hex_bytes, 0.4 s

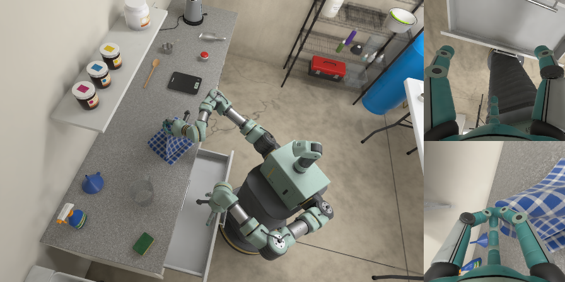R -124 1183 783, -71 47 52, 37 88 -29, 0, tips 0 -7 147, 5 2 146, -9 3 147. L 153 1268 355, 0 100 0, -53 0 85, 142, tips 0 82 147, 71 -41 147, -71 -41 147. Camera 2348, 9 86 50, 99 -10 0

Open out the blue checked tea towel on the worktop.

78B4E053790F5416B3B76800800800800800800800800800802804801800800800000800800800800800800800800800
